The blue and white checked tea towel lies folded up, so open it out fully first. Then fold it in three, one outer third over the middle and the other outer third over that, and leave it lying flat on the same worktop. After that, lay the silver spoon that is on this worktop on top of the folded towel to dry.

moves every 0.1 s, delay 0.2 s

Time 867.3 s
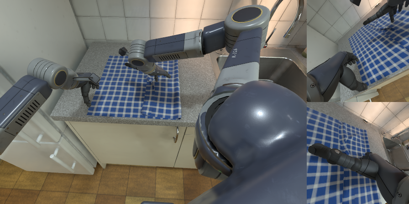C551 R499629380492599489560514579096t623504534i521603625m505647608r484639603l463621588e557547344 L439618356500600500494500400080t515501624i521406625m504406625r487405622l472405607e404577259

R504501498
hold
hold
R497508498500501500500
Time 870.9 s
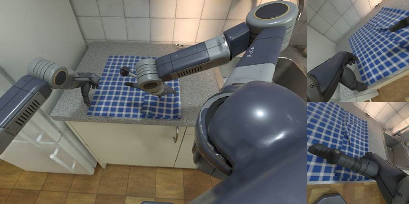C551 R503627351492599485547517587096t623504534i521603625m505647608r484639603l463621588e567543339 L439618356500600500494500400080t515501624i521406625m504406625r487405622l472405607e404577259

R506500513501497500500t480486548i500488501m499447517r504455519l509475519 L508502499t500487500i500512500m500512500r500512500l500511502
R512499528502495499500t455485569i500488500l508476517 L516505499500501500500t500487500i500512500m500512500r500512500
R517498539503493499500t427494569i500496500e515493489 L523507499t500487500i500512500m500512500r500512500l500508501
R519497545503492499500t410509546i500497500m500489500r500493501e516492488 L526507499501501500500t500496500i500502500m500501500r500506500l500505500
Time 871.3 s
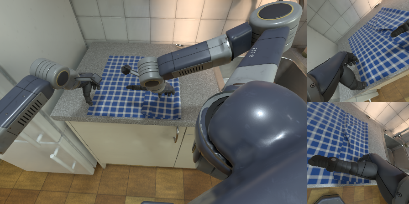C551 R505627355493599485544516588094t613494565i521594626m504610624r487607620l470606601e568543338 L441618356500600500494500400065t515493624i521414625m504413625r487413622l473412609e405577259

R520496548503491499500r500495500l501494503e515497489 L526507498501501500500t500485498i499507499m500503499r500505500l500505500
R520497548503491499500t465511506m500495500r500495500l501499501e511500492 L527508498500502500500t500497500i500503500m500504500
R519498548503491499500t490502501i500500499m500499500l501498501e508502495 L527508499t500492499i500507499m500505499
R518499548503491499500t498512501i500493500m500495500l501498501e505506498 L528509499501501500500t500504501i500500501m500502500
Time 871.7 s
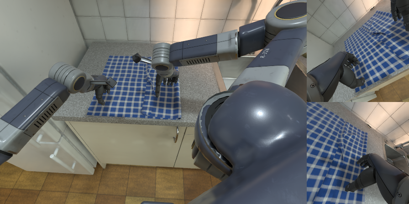C551 R513625376496599488533512594078t520498625i521590626m504591625r487592622l471594608e575541333 L452621356500600501492501400044t515480624i521422625m504420625r487422622l472420609e409579262

R515500549504492499500t499502500i500500499m500499500e499508503 L533510498m500501500
R511501550504493499500t500500499i500501500e495512507 L539512497
R507503550504493500500t500497499e490515511 L543513498
R505505550504494500500t500500499e486516513 L544514498
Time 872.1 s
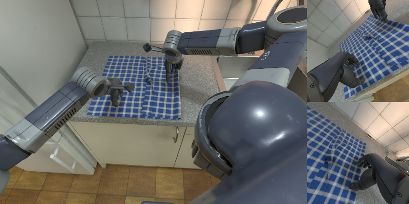C551 R520625398499600492521508597068t515505626i521587625m504588625r488590622l473592608e576543332 L466626356500600502491502400043t515482624i521424626m504424625r488423622l472421609e414580265

R504505547504494500500t500501500i500499500e485518513 L541513498
R503504541504495500500t501512500i500493500m500497499e485518512 L536512497
R502503532503496500500t500501500i499500500m500501500e486515510 L529509497
R501503525502497500500i500502500e486512509 L523507498
